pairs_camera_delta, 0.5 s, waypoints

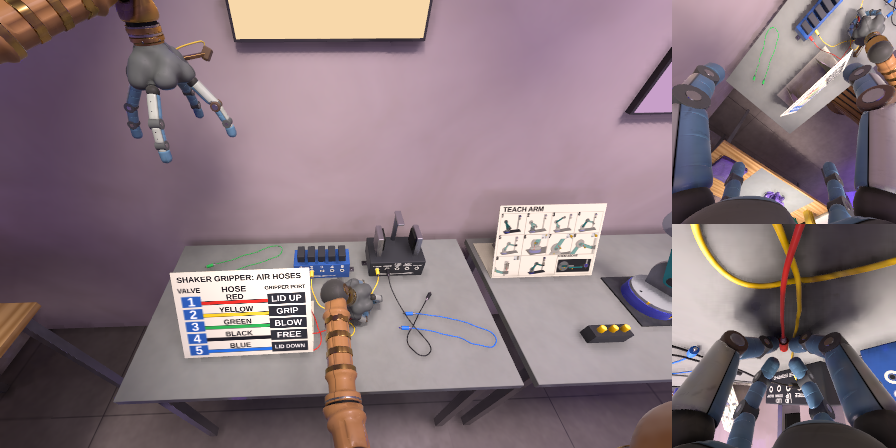R 116 289 1050, 42 32 85, -5 -93 37, 27, tips 0 -23 179, 22 1 178, 0 24 179, -23 0 179. L -360 -220 667, 0 72 69, 100 -2 3, 195, tips 0 110 179, 110 0 179, 0 -110 179, -110 0 179. Base. Camera 964, 0 -72 -70

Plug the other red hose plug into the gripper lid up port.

R: position x=+0 y=+0 z=+0 rotation rx=-0.1 ry=+0.0 rz=+0.0 grip=+1 thumb thumb_x=+0 thumb_y=-1 thumb_z=+0 index index_x=+3 index_y=-2 index_z=+1 middle middle_x=+0 middle_y=+1 middle_z=+0 ring ring_x=+0 ring_y=+0 ring_z=+0 | L: position x=+0 y=+0 z=+1 rotation rx=+0.0 ry=+0.0 rz=+0.0 | base forward=+0 left=+0 turn_left=+0.0
